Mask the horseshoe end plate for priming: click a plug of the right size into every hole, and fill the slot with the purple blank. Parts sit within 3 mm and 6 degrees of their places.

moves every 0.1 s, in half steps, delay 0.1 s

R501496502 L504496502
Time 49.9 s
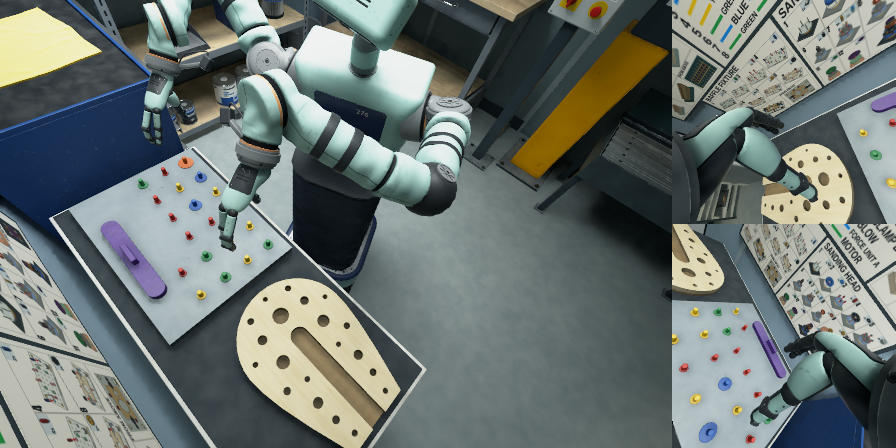C557 R420629389500600500466500406080t513490603i518589604m503589605e431568483 L473614321500600500534500594081t513510603i518411604m503410605e551595332

B501503500
R504496502 B502513500
R507496499 B503525500
B505536500
B507546500
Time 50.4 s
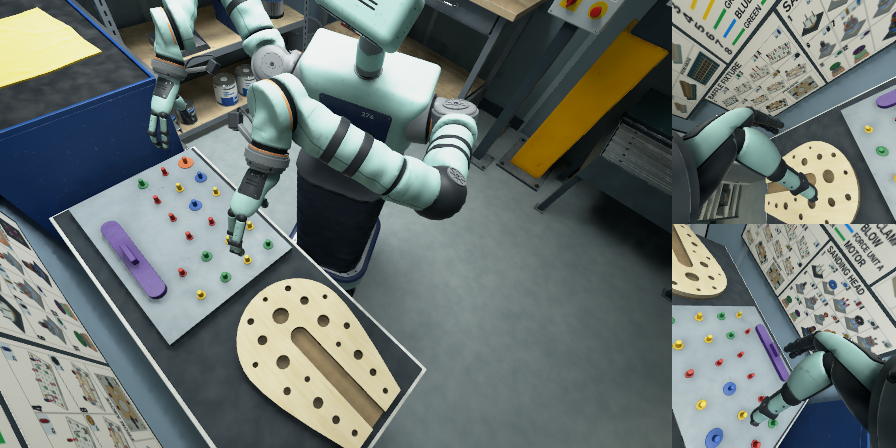C557 R428629385501600500466500406080t513490603i518589604m503589605e440567478 L482614316501600500534500594081t513510603i518411604m503410605e561595327

B508554500
L501498502 B508559499
B509561499
B509562500
B508559500
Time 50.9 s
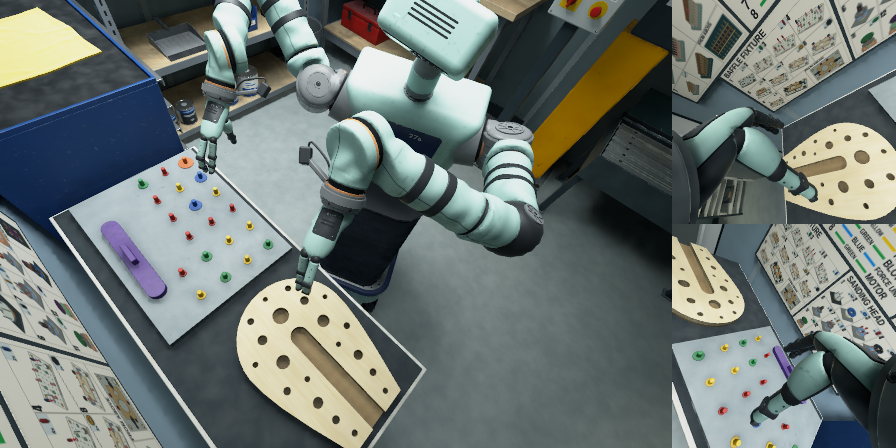C557 R455629371500600500466500406080t513490603i518589604m503589605e463568466 L508614302500600500534500594081t513510603i518411604m503410605e583595315

B508554500
B507547500
B505538500
B504527500
B502514500
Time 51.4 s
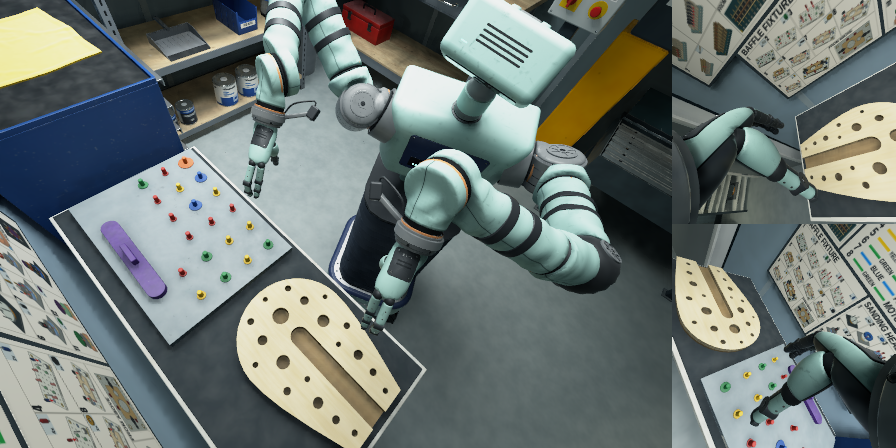C557 R479629358500600501466501406080t513490603i518589604m503589605e488568453 L532614289500600501534499594081t513510603i518411604m503410605e607595302

hold
hold
hold
hold
hold
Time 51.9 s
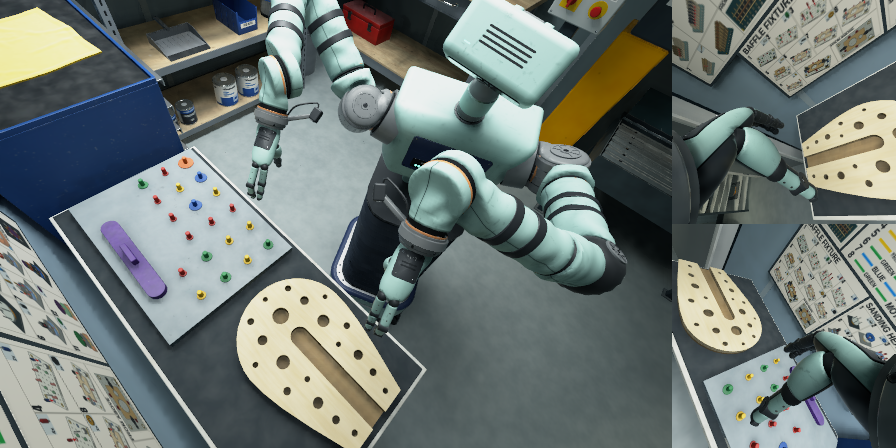C557 R479629358501600500466500406080t513490603i518589604m503589605e491568451 L532614289501600500534500594081t513510603i518411604m503410605e611595300

hold
hold
hold
hold
hold
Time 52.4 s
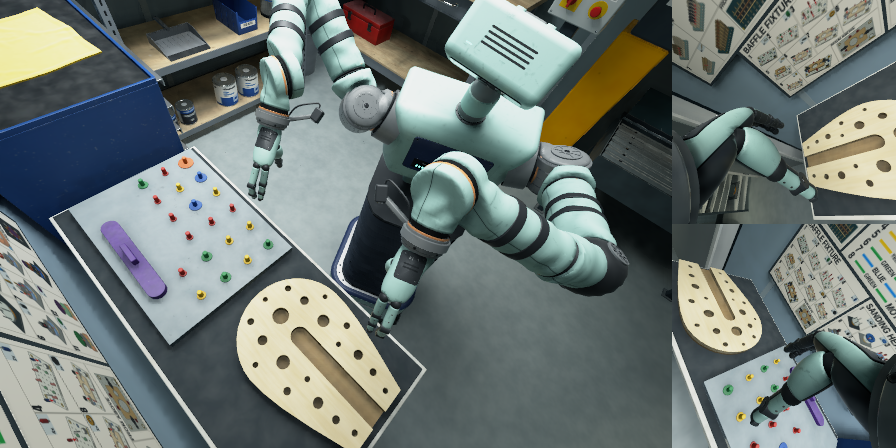C557 R479629358500600500466500406080t513490603i518589604m503589605e491568451 L532614289501600500534500594081t513510603i518411604m503410605e611595300

R500498497t500501500 L514498499
R498502494t500510503i500494502m500496501e479508489 L526498500500502500500
R494502489500502500500t500501501i500498501m500498500e472512487 L537498499500506500500
R490504485t500505501i500495501m500496500e468514482 L549496494500506500500
R485508481500504500500i500497500m500496500e461518477 L562498492500508500500
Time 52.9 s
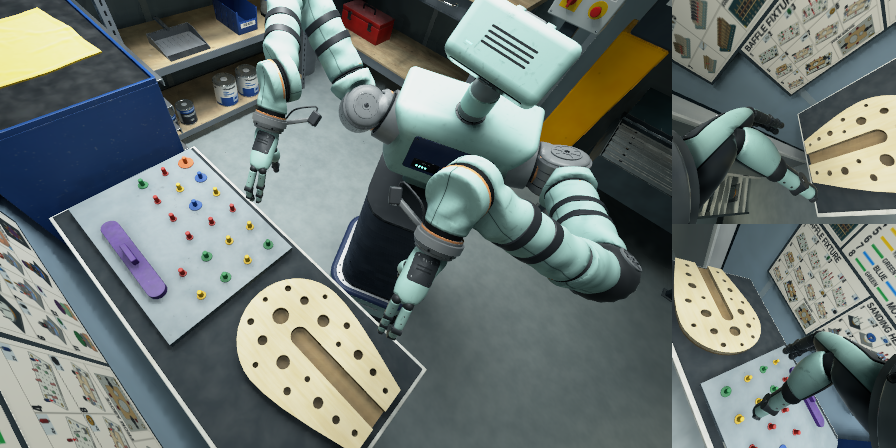C557 R478630356501600500465501406080t513494605i518586605m503587606e488569450 L538614288500600500537500593081t513510603i518411604m503410605e615595298

R481510479t500504500i500498500m500496500e457522475 L573502489502510499500
R479512476500504503500t500503500i500501499m500496500e459520471 L584502490502510499500
R477516475500506503500i500500499m500496500 L592502494502512499500
R471520477500506500500i500498498m500496499 L596500493500512500500
R464524477500506500500t500500499i500502499m500496500 L599498493502512499500e593528498
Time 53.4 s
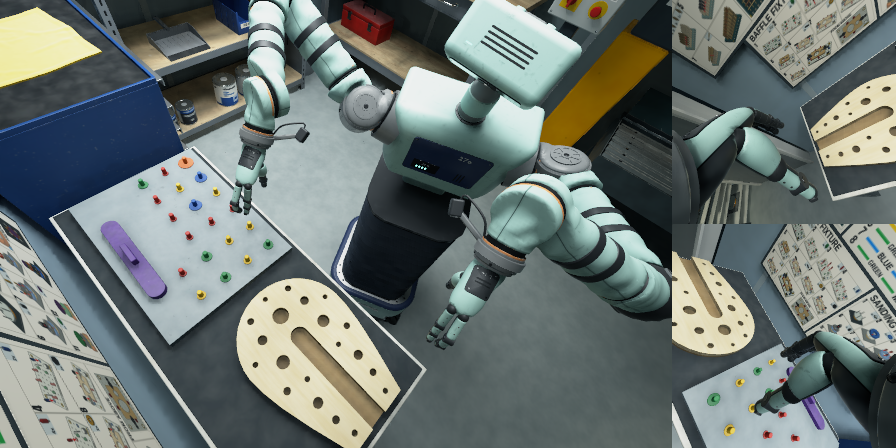C557 R471635349501600501461501408068t513499605i517578607m503581605e478574443 L560615286500600500546500589081t513510603i518411604m503410605e636600293

R458528479498506501500t500502500i500509498m500495500 L599500493502512499500e591532505
R456532483498506501500t500503499m500495500 L597502490502512499500e591530512
R455538492500506503500t500504500i500506499m500495500 L598502492502512499500e590530518
R454540500500506503500t500503500m500495500 L601502492502512499500e589532526
R456538509t500505500m500496500 L598504489500512497500e586532532
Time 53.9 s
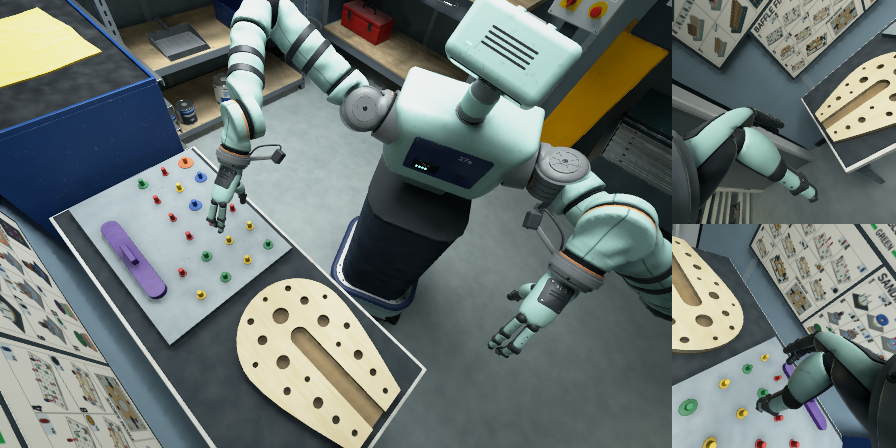C557 R458646344501600501456501410065t513502605i518587605m504573605e470579436 L589617283499600500557500582081t513510603i518411604m503410605e668610297

R460532514498504501500m500495500 L594504487500514497500e581532538
R465528517500506500500t500504500 L593506488502514499500e575534540
R468524518501506502500t500504500m500496500 L594502490502512499500e571528546
R474522515t500504500m500497500 L588502492500510497500e560524544
R477516516498504501500t500504500m500496500 L576498493500508497500e549518540
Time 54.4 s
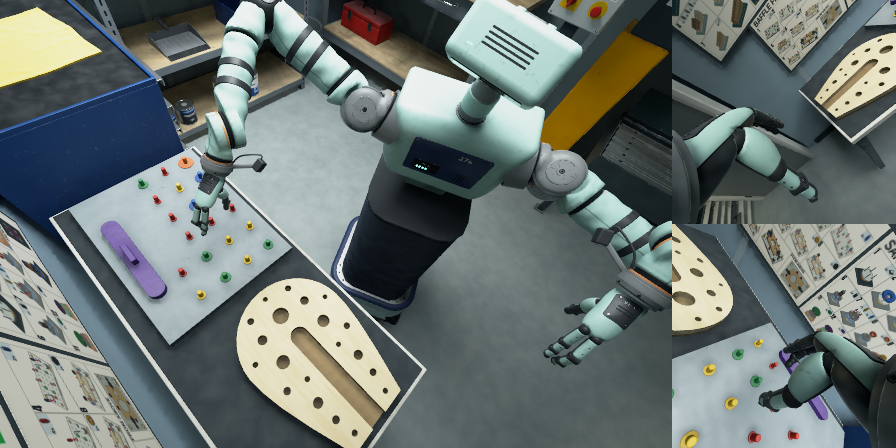C557 R449654347500600501452501412057t513508605i518587605m504568605e469580435 L612618280500600500566500575081t513510603i518411604m503410605e685616306

R481516515t500504500 L563498496502508499500e535518531
R486512511500502500500t500504500m500496500 L550498496502506499500
R491508507m500497500 L538498496500504500500
R493506508t500503500 L526498500
Rt500503500 L514498502500502497500
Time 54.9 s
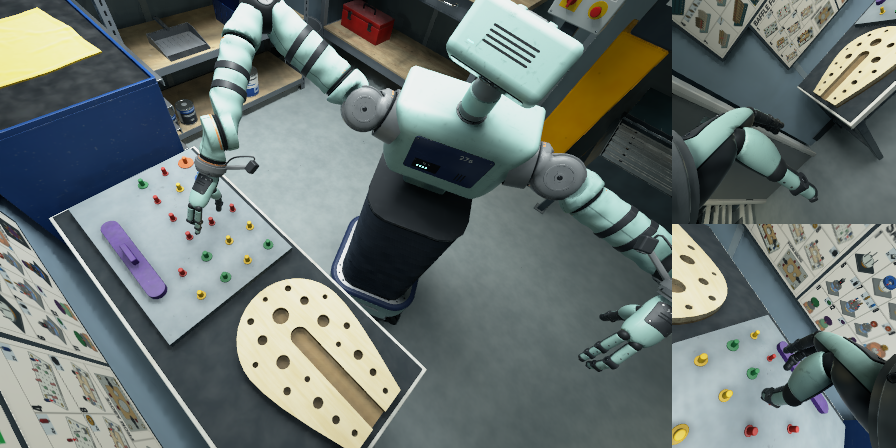C557 R444658350500600500451500413049t513513605i518587605m504562605e469581435 L626618278499600500570500571081t513510603i518411604m503410605e696621316

Rt500503500
Rt500503500 L501496502500500500500
Rt500509498i500493502m500496499
Rt499500500i500498500m500499500
Rt499500500i500494500
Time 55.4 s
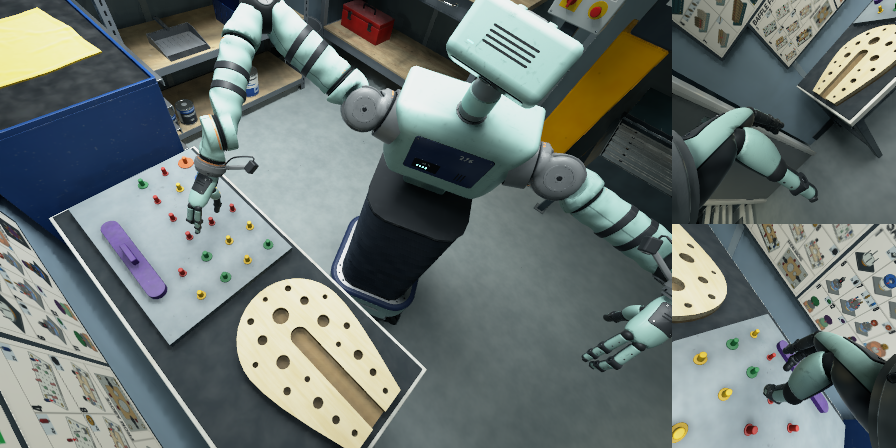C557 R444658350500600500451500413040t513519604i518584606m504560605e469580435 L627618278500600500571500571081t513510603i518411604m503410605e696621316

R501494502i500493499 L502496503
R502494503t500499500m500501500
Ri500492499 L502496503
R501496502i500489500
Ri500488500
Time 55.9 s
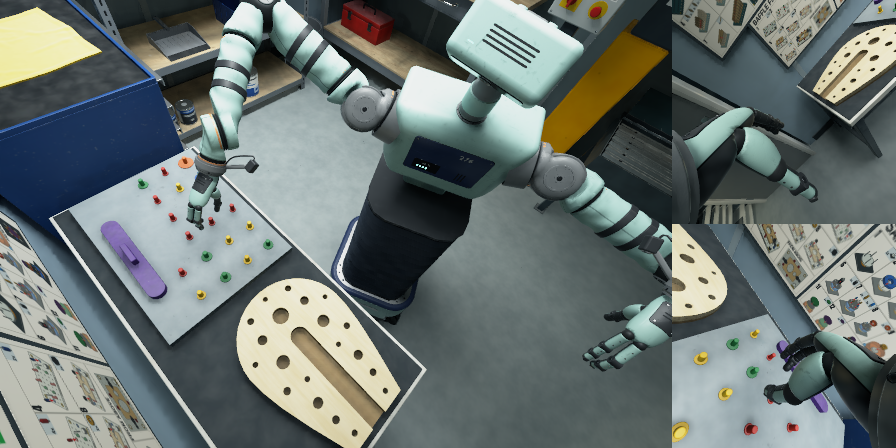C557 R444658351500600500451500413037t512517604i517573605m504561605e469580435 L627618278500600500571500571081t513510603i518411604m503410605e696621316

Rt501507499i500496500m500498500
Rt502522494i500490498m500493498
R498498507500502500500t500499500i500499500m499500500
R494500515500504500500i500498500m500503500
R487502523500506500500
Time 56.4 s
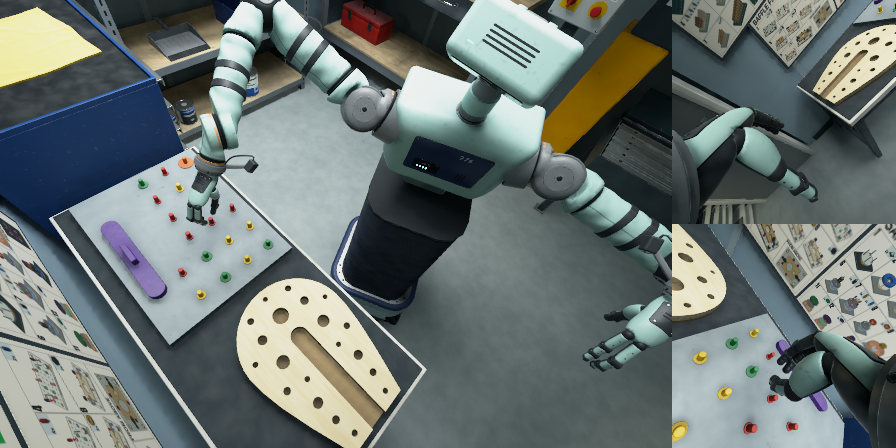C557 R443658352500600500449500414025t513523603i517562605m503560605e470580436 L627618278500600500571500571081t513510603i518411604m503410605e696621316

R479502535500510500500
R469504548500512500500
R463504557500514500500
R459506568501518502500
R457506575501520502500
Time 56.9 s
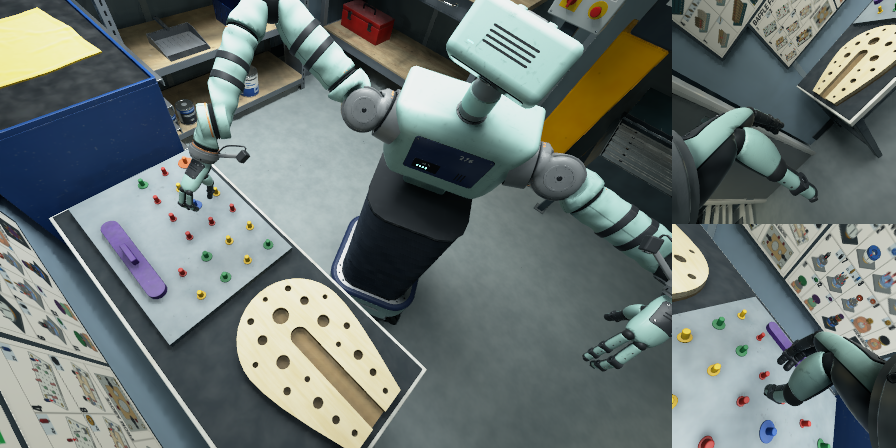C557 R436660363501600500441500420032t513518604i517562605m504562605e473576438 L627618278500600500571500571081t513510603i518411604m503410605e696621316

R455504579500522500500
R452504581500522500500e517494515
R450504582501522502500
R453504583500522500500
R454504584500522500500
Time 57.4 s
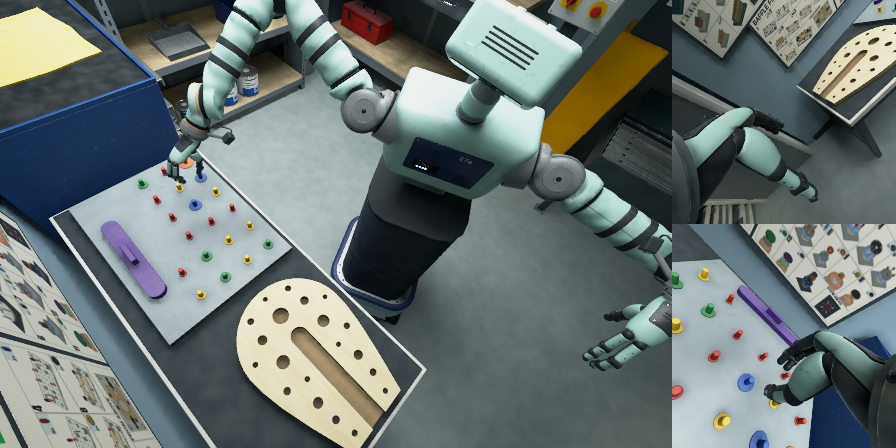C557 R421663387501600500424500435032t513517604i517562605m504562605e479573443 L627618278500600500571500571081t513510603i518411604m503410605e696621316

R453504586501522502500
R452506584501522502500
R453510583500522500500
R455518579500520500500
R459524571501516502500
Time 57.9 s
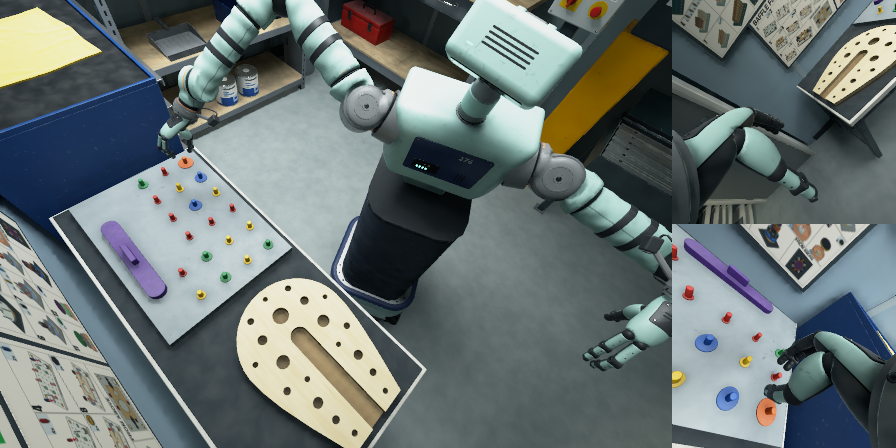C557 R410666408501600499413500451032t513517604i517562605m504562605e480577449 L627618278500600500571500571081t513510603i518411604m503410605e696621316

R466530554501514502500
R476536537501510502500
R486536521
R496528511501502502500
R501522504
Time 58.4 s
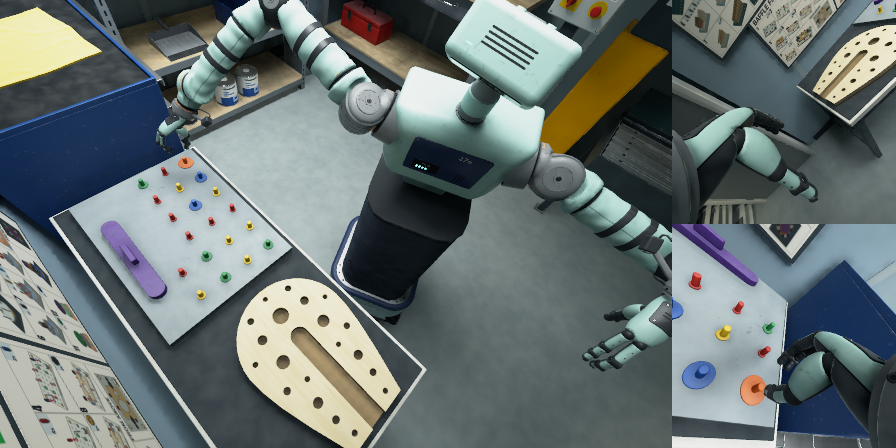C557 R403676418500600500409500459032t513517604i517562605m504562605e475585450 L627618278500600500571500571081t513510603i518411604m503410605e696621316

R502516503
R501508502
R501502502
hold
hold
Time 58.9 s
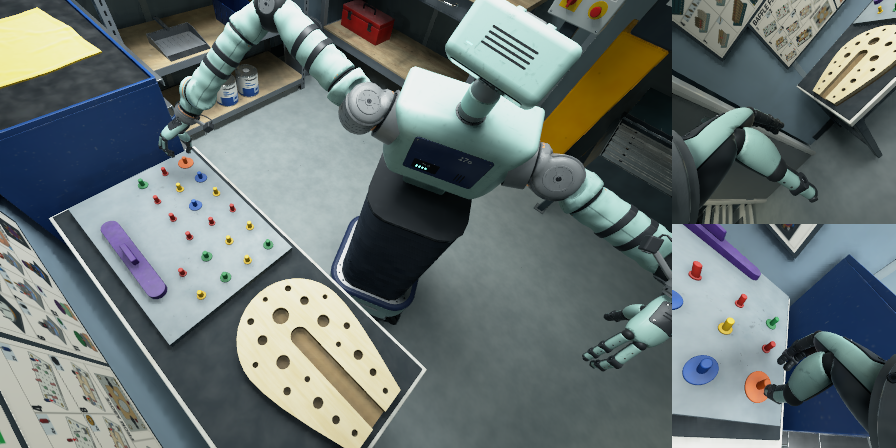C557 R403679419500600500409500459032t513517604i517562605m504562605e474586449 L627618278500600500571500571081t513510603i518411604m503410605e696621316

hold
R501504502t500502500i500499500
R502510503t501507499i500496499m500499500
R504514505t500502500i500499500m500500501
R505516506t501509498i500495499m500497499
R504518505t500498501i500500501m500499500
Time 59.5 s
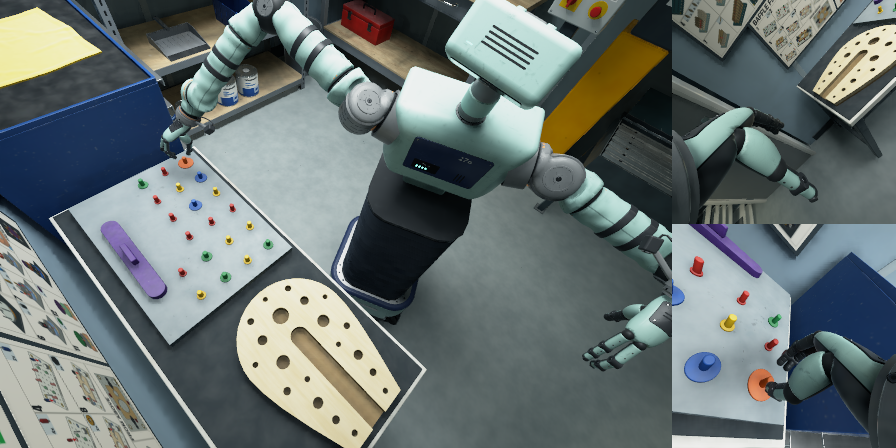C557 R403682419500600500409500459026t513521604i517560605m504562605e473587449 L627618278500600500571500571081t513510603i518411604m503410605e696621316

R501518502t500503500i500498500m500498500
R501516502t501512497i500492498m500495499
R500514503t500499500i501500500m500500501
R500508503t500507498i500495499m500498499
R501500502t499491502i500504501m500500501
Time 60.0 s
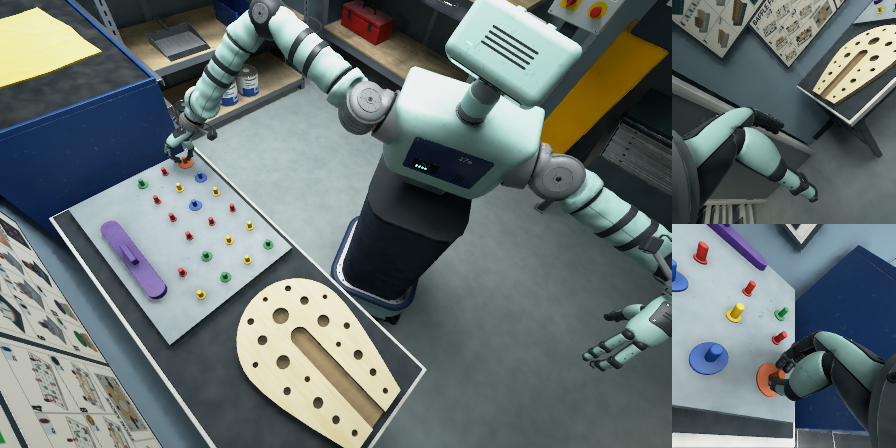C557 R404688419500600500409500459016t514528603i518555604m504558605e471590447 L627618278500600500571500571081t513510603i518411604m503410605e696621316

Rt499494502i500502501
hold
Rt500501500i500499500m500498500
Rt500506500i500495500m500495500
Rm500495500
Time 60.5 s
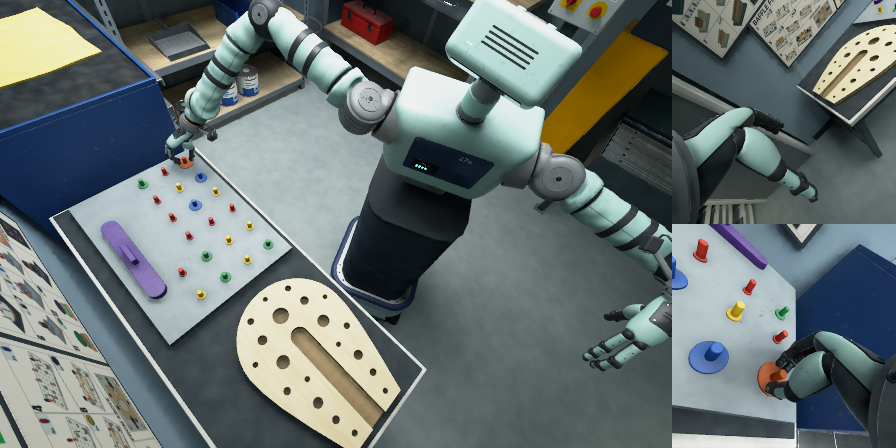C557 R404688419500600500409500459021t513523604i518556605m504557605e471590447 L627618278500600500571500571081t513510603i518411604m503410605e696621316

Ri500496500m500495500
Rt500505500i500495500m500495500
Ri500495500m500495500
Rt500505500i500495500m500495500
Rt500500499i500495500m500494500
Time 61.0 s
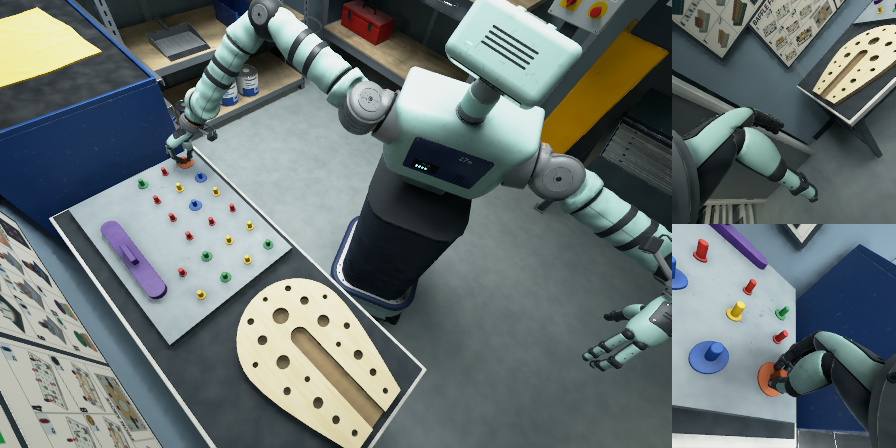C557 R404688419500600500409500459008t513529605i518550605m504550606e471590447 L627618278500600500571500571081t513510603i518411604m503410605e696621316

Rt501508497i500495498m500497498
Rt503523490i499486494m500493496
Rt505537479i498479488m501489493
Rt505536479i498479488m501488493
Rt503528486i498484492m500488494
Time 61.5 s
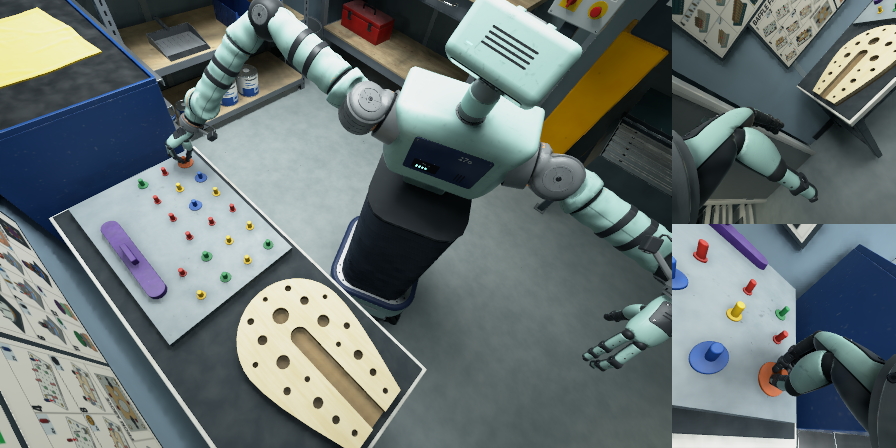C557 R404688419500600500409500459000t514534603i518544604m504549606e471590447 L627618278500600500571500571081t513510603i518411604m503410605e696621316

Rt503528485i498485492m500485492
R500494503t503530482i498483490m500483491
R498488501t505532479i498483489m501481489
R498484501t505531480
R498482501t506529483i499486492m498478488
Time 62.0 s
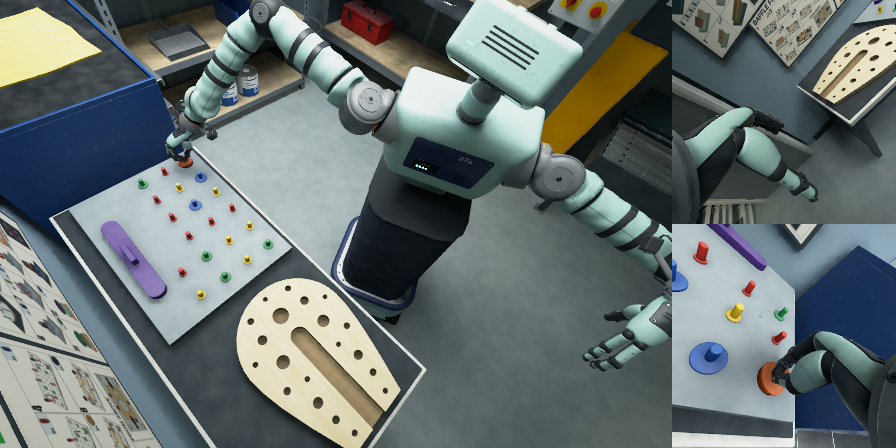C557 R404687419500600500409500459000t512536603i517538601m507553607e471590447 L627618278500600500571500571081t513510603i518411604m503410605e696621316

R501480504t505521489i499491495m501480490
R501476502t504513494i500495497m503482491
R501472502t504514494
R500468503t503517493i499494497
R501470502t504523489i498493496m494480490
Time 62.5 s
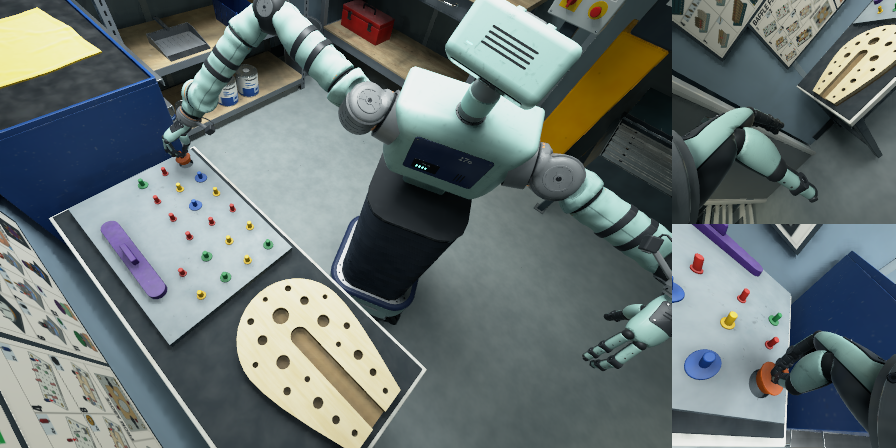C557 R403681420500600500409500459000t513534603i519537601m510552607e473587449 L627618278500600500571500571081t513510603i518411604m503410605e696621316

R503476500t504521490i498495497m494482490
R503486500t503514495i498499500m495484492
Rt505518493i499496498m495482491
Rt505522489i498493496m495481489
Rt506524487i499491494m499482490
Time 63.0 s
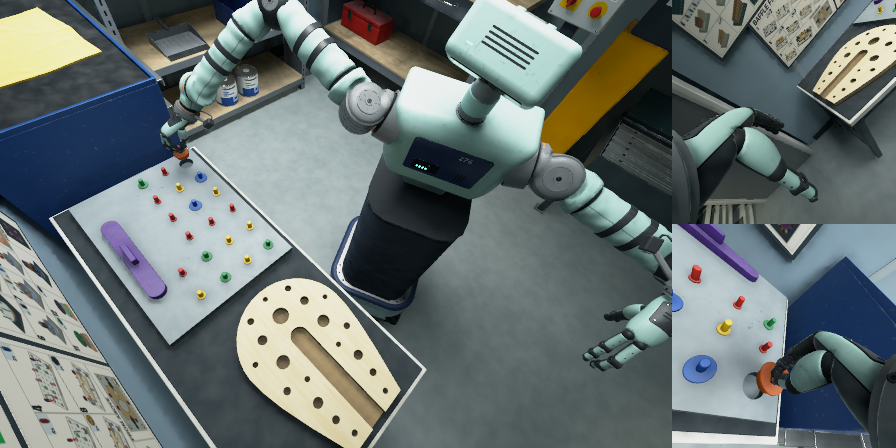C557 R403677419500600500409500459000t513534604i517538602m505551607e476585451 L627618278500600500571500571081t513510603i518411604m503410605e696621316

R501496502t505525487i499490494m502484492
Rt503525488i498490495
Re499506506
R502494499m498482490
R503484495
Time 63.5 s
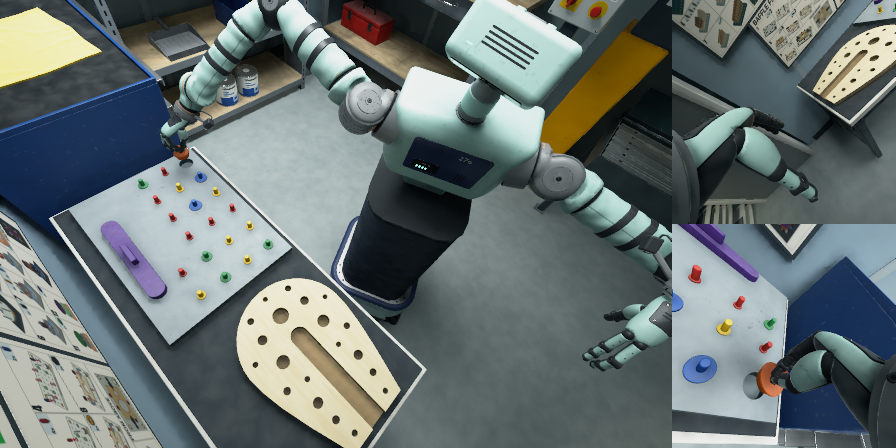C557 R403677419500600500409500459000t513534604i517537602m507551607e476586452 L627618278500600500571500571081t513510603i518411604m503410605e696621316

R510474487500498500500t506526487m497481489
R516466475500494500500e512482499
R523466461500492503500e511476491
R536470446500490503500e506462475
R546478436500488503500t506530484i499488493m500481490e502454460
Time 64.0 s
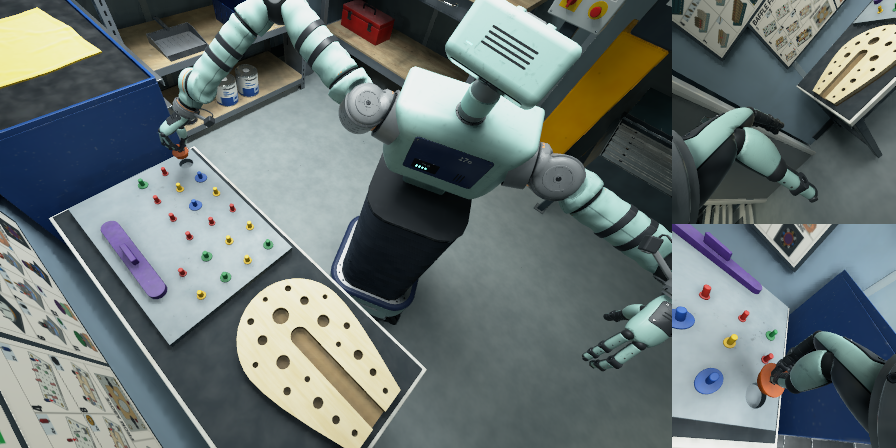C557 R406671414499600500410499456000t513534604i517538602m504549606e478581451 L627618279500600500571500571081t513510603i518411604m503410605e696621316

R553492435498486501500t506533480i499486490m501480488e501478479
R555502437498486501500t507536477i499483489m501479487e504510515
R556500435497488502500e502526529
R564498429497486502500t506537475m502481489e497526522
R567496424500484503500m503481489e489524509
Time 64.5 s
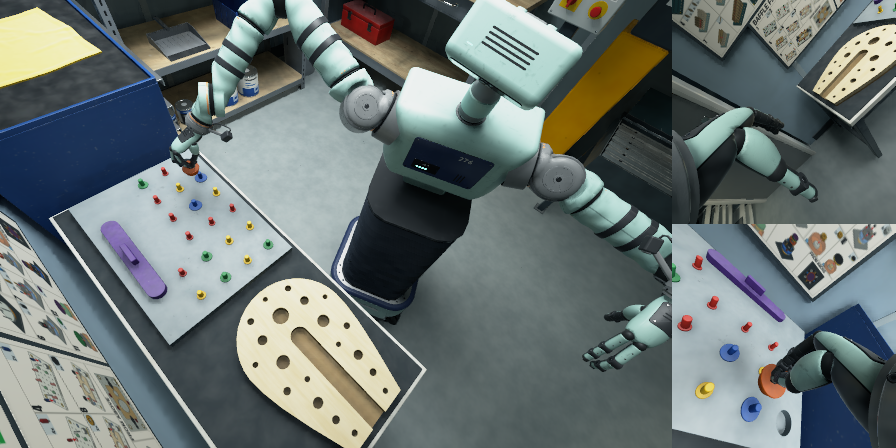C557 R420669395496600500416497445000t513535604i517538602m502549606e479578450 L627618278500600500571500571081t513510603i518411604m503410605e696621316

R564492419500484503500
R562494418500482503500m502479488
R565498418500482503500
R567498417497484502500t507535477
R568498421497484502500
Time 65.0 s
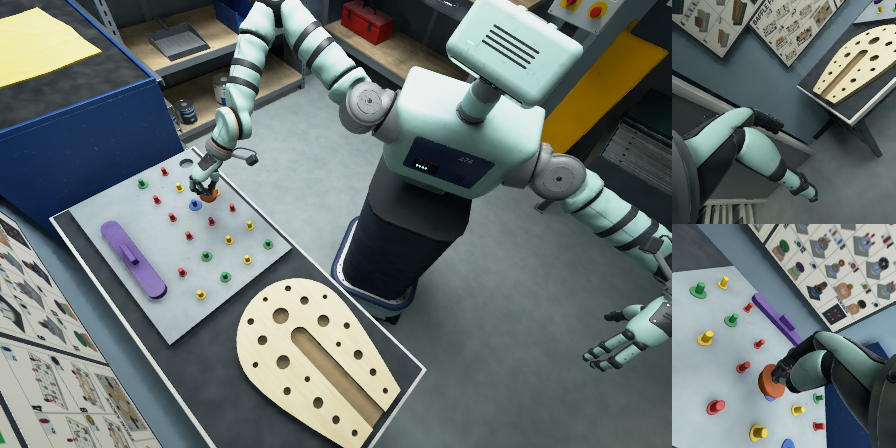C557 R438668373493600499426494433000t512537603i517537602m502551607e474584448 L627618278500600500571500571081t513510603i518411604m503410605e696621316

R566496422500484503500t507533478m503477486
R565494421500484503500
R564494419498482504500
R561494419498482504500
R559498420498484501500t507532479m503475485
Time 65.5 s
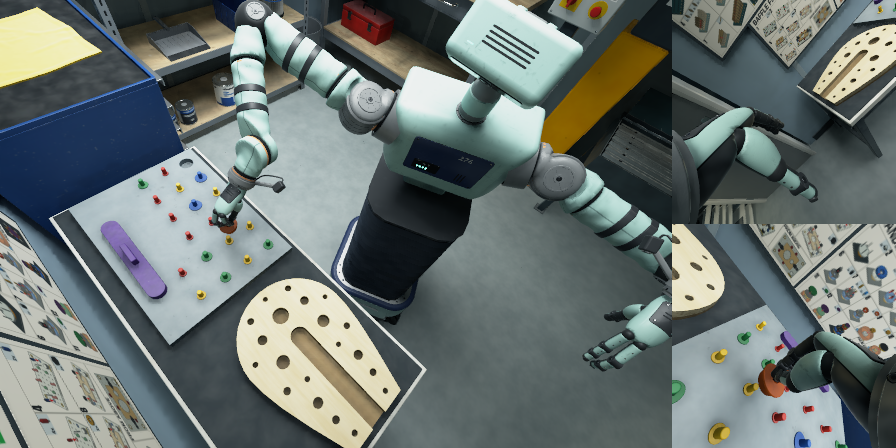C557 R455668350490599497438491422000t512538603i517537602m502551608e464590434 L627618278500600500571500571081t513510603i518411604m503410605e696621316

R559500420498484501500
R562500421498484504500
R564500419498484504500e483530404
R562500421498482504500t505526485i499487492m502477487e492526402
R562498423498482504500t505526486e499524404
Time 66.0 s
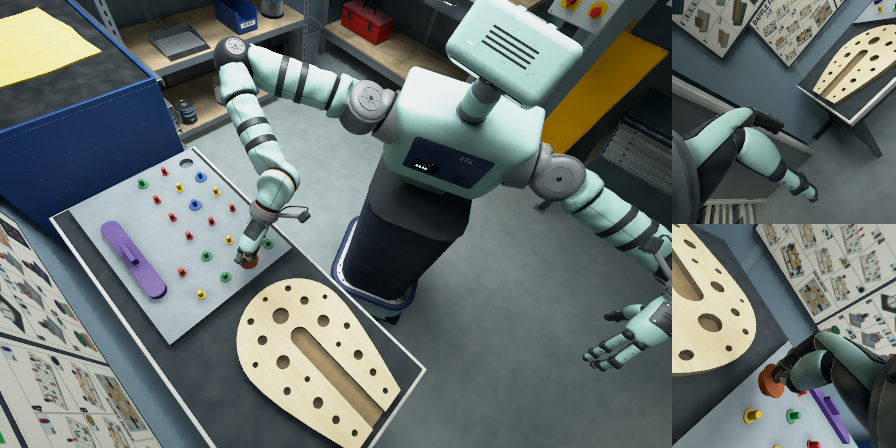C557 R474668324488599495453489413000t511538603i517537602m502551608e456600406 L627618278500600500571500571081t513510603i518411604m503410605e696620316

R561506426500484503500t506529482i499485490m502476485
R561514426500486503500t507533478i498483488m502475484
R553522438497488502500
R538534457497490502500
R521538475498494501500t508532479
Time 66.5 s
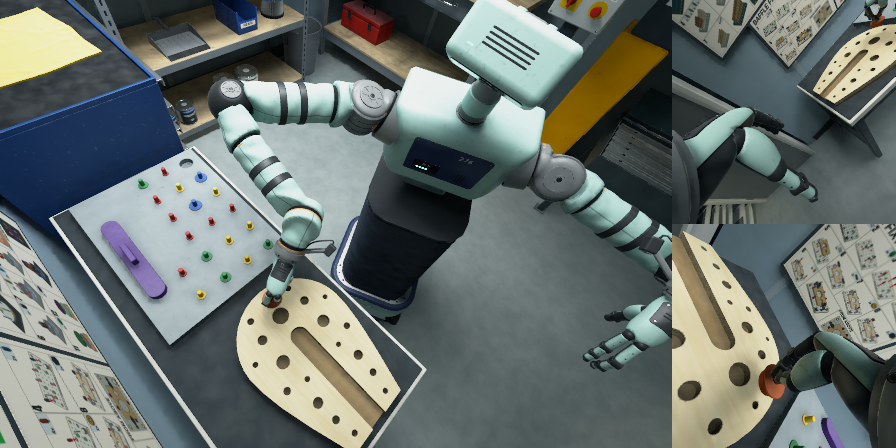C557 R489673305485599493465488407000t511538603i517536602m502551607e459609384 L627618278500600500571500571081t513510603i518411604m503410605e696620316

R509534493
R503526500t507530482i498486491m503477486
R500520503t505523488i499490494m503480488
R500512503t504518491i499495497m502484491
Rt504515493i499496498m502485492
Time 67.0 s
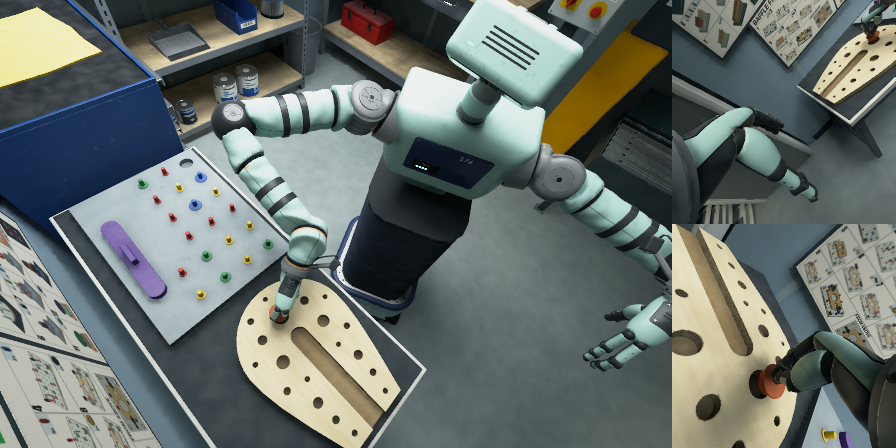C557 R491681302485599492467488407000t511537603i517537602m502550607e460613381 L627618278500600500571500571081t513510603i518411604m503410605e696620316

Rt504516493m503486494
hold
hold
Rm503487493
R498496501
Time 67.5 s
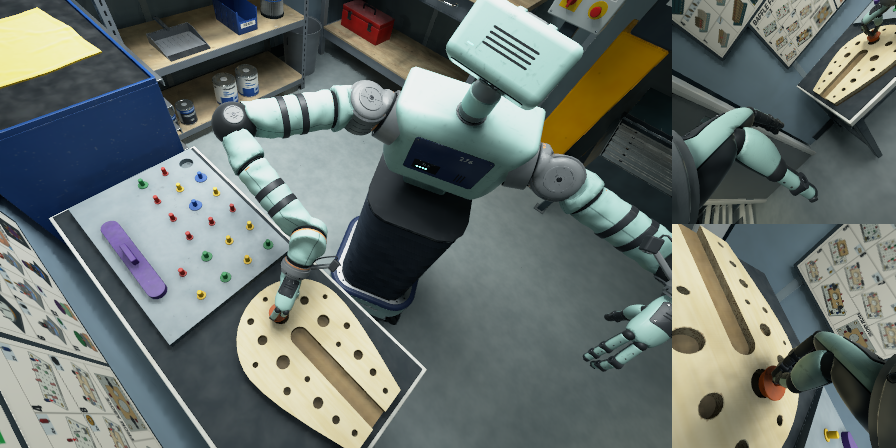C557 R491682302485599492467487407000t511536604i516538602m501549607e460614381 L627618278500600500571500571081t513510603i518411604m503410605e696620316

R497496502
Rm502486493
hold
R501498502t505517492i500493497m501495498
Rt506521489i500490495m502494497
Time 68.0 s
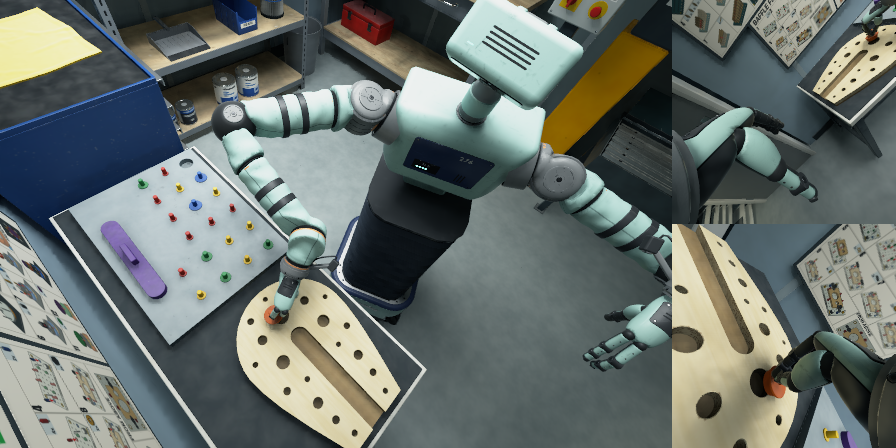C557 R491682303485599492467487407000t510538603i516538603m502542604e460613381 L627618278500600500571500571081t513510603i518411604m503410605e696620316

Rt507525486i500487493m502492496
Rt508528482i500485490m502490494
Rt508529480i499483489m501488493
Rt507527482i498485490
R501496502t505520489i499491495m499490495
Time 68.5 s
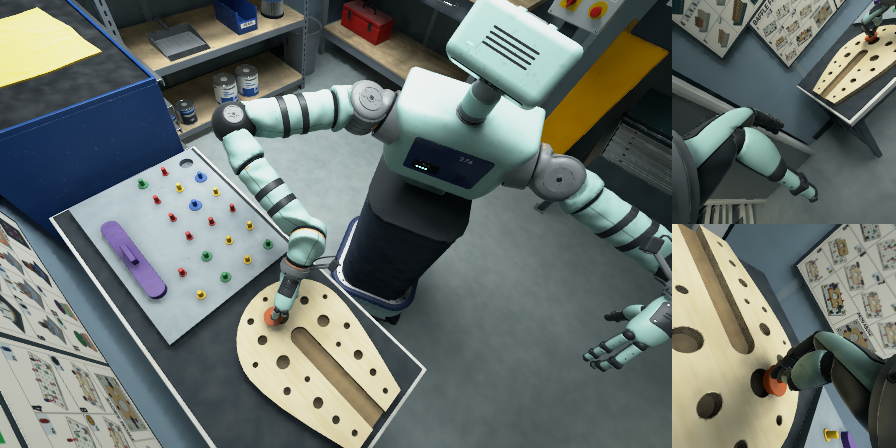C557 R491682302485599492467487407000t511542601i517536602m505544605e460613381 L627618278500600500571500571081t513510603i518411604m503410605e696620316

R503496500t504515492i499494497m499492496
R504498499t504511495i499497498m500494497
R504498499t504508497i499498499m502495498
R506496501t503505498i499499499m502496498
R507496499t504503499i500499500
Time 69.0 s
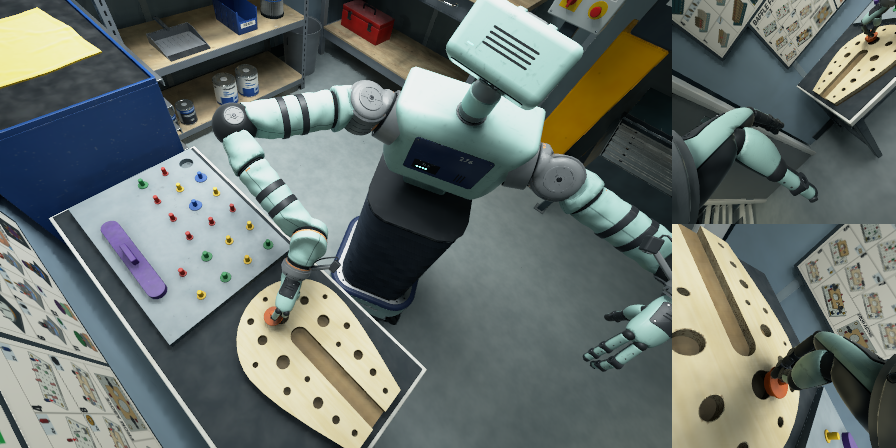C557 R492682302485599492467487407000t510544601i517537602m502544605e460614380 L627618278500600500571500571081t513510603i518411604m503410605e696620316

R504494499t504503499i500499500m501496498
R503490500t503502499i500500501
R502486503500498497500
R501484504502498496500t503501500m501496499
R497484502503500495500
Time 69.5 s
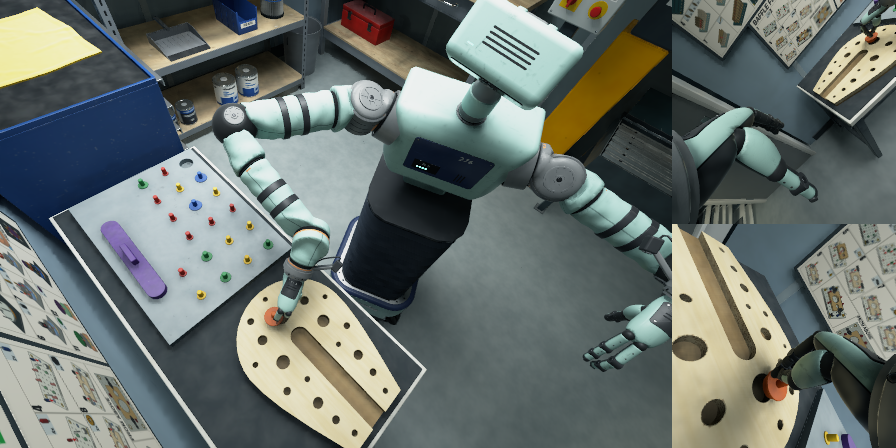C557 R493680302486599492467488406000t511543601i517538603m503544605e460613380 L627618278500600500571500571081t513510603i518411604m503410605e696620316

R494484499505502493500t503501500i500501500m501497499
R489484499505500491500t502495501i500507501m500502499
R484486500505500491500t502484502i501516502m500511500
R482490499505500491500t502477503i501520502m500516501e498484507
R482492499505500491500i501519502m500513500
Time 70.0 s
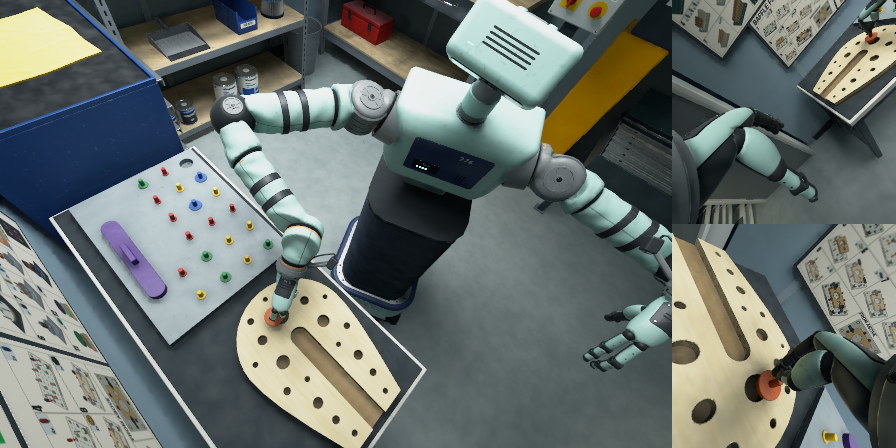C557 R491677301493600497466494406000t511541601i517540603m503547605e459610382 L627618278500600500571500571081t513510603i518411604m503410605e696620316

R483496498504500492500i500511501
R488496497502500493500
R493498498
hold
R500498503
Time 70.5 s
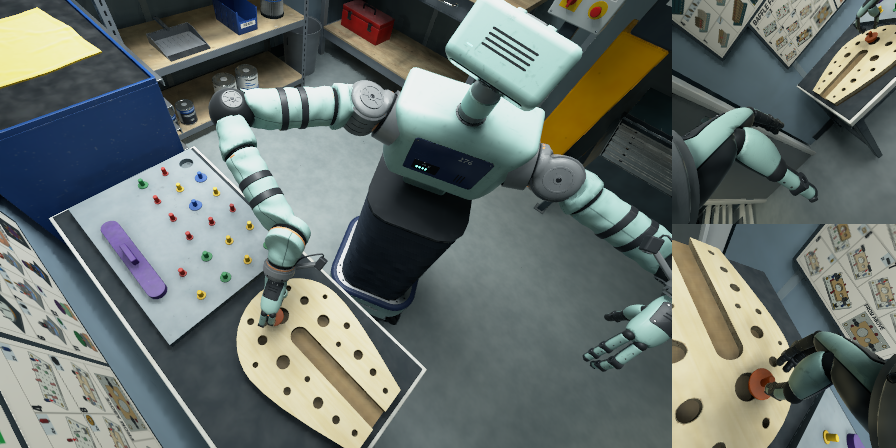C557 R487677300500600500466500406027t513520605i518560605m503560605e459608384 L627618278500600500571500571081t513510603i518411604m503410605e696620316

hold
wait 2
R498502501
R497510502
R498514504
R498514504
